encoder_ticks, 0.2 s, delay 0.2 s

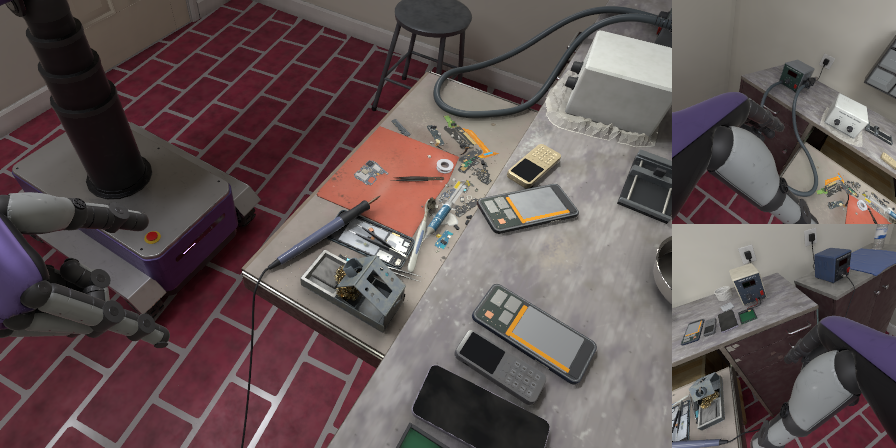R joints 35 35 0 121 39 -91 76, 814 -420 206, 35 60 -72, 79 -60 -13, 103, tips 27 -9 218, 27 164 222, 11 76 130, -17 70 115, -37 68 105. L joints 24 36 17 134 38 -92 82, 740 507 269, 56 -56 -61, -67 -74 7, 168, tips 26 18 216, 37 -182 218, 7 -183 219, -22 -184 213, -49 -181 180. Torso joints 305. Camera 1205 -576 743, -33 54 -78, 84 55 2
2442,2449,2048,3428,2488,1010,2911,103,27,-9,218,27,164,222,11,76,130,-17,70,115,-37,68,105,2316,2459,2245,3569,2480,1004,2978,168,26,18,216,37,-182,218,7,-183,219,-22,-184,213,-49,-181,180,305

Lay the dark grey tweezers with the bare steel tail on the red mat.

2553,2445,1937,3352,2545,1000,2773,92,26,2,218,26,162,219,11,77,130,-18,70,116,-37,68,105,2317,2459,2245,3568,2482,1003,2978,168,26,18,216,37,-182,218,7,-183,219,-22,-184,213,-49,-181,180,305
